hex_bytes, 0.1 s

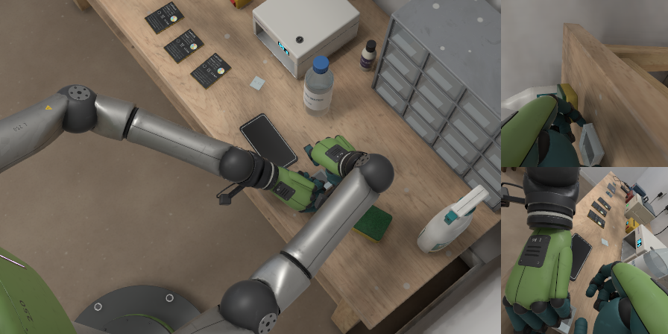R 88 1232 443, 0 100 0, -60 0 80, 18, tips 17 24 106, 17 70 108, 6 43 74, -10 40 66, -21 39 60. L 70 1292 426, 57 70 43, -60 0 80, 38, tips 14 -11 125, 15 -83 126, 6 -44 73, -10 -40 65, -21 -39 58. Camera 2104, -5 94 35, 100 6 0

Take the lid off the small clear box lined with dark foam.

800800800800800800D118008008008008008008008008008008008008008008007F88067F2800800800E2280B77D7E780D8827E68007FF7E98008007EF80A7FF7F0
